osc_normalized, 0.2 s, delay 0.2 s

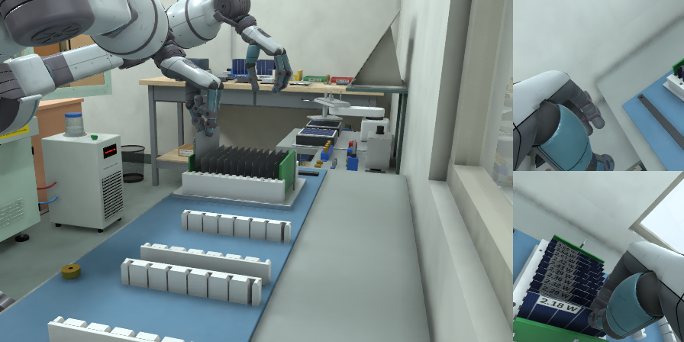R 680 86 154, 9 -12 -99, 90 -41 13, 0, tips 22 49 153, 26 65 155, 9 56 78. L 799 390 226, -1 0 -100, -97 26 1, 41, tips 22 -27 153, 30 -89 155, 6 -88 155. Base. Camera 885 -949 351, -8 96 -27, 100 9 2

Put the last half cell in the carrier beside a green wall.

[0.004, -0.015, -0.064, 0.040, 0.023, -0.007, 1.00, 0.000, 0.000, 0.000, 0.000, 0.000, 0.000, 0.000, 0.000, 0.000, 0.000, 0.000, 0.000, 0.000, 0.000, 0.000, 0.31, 0.000, 0.000, 0.000, 0.000, 0.000, 0.000, 0.000, 0.000, 0.000, 0.000, 0.000, 0.000]
